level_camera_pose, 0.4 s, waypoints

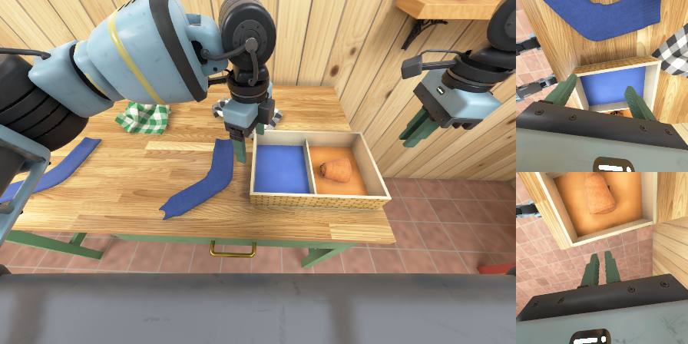R 329 264 274, 0 100 0, 8 0 100, 12. L -15 289 285, 0 100 0, 42 0 91, 88. Base. Head 0 55. Camera 1246, 0 82 57, 100 0 0
R582566319500600500508500600012 L496572321500600500542500591088 B500500500 E500500

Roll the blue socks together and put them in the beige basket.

B500563501 E499500
